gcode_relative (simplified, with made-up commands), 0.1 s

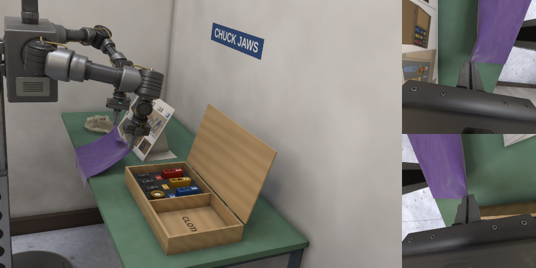R 452 -109 135, -18 17 -97, 98 2 -18, 2. L 448 193 135, -16 -18 -97, -99 -1 17, 2. Base. Camera -34 -1774 880, 42 84 -35, 91 -40 12

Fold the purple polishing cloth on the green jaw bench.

T1 G91 G1 X5.7 Y0.1 Z-0.1 A0.1 B-0.2 C0.0 S0.0
T2 G91 G1 X5.5 Y-0.3 Z-0.1 A0.0 B0.0 C0.0 S4.5
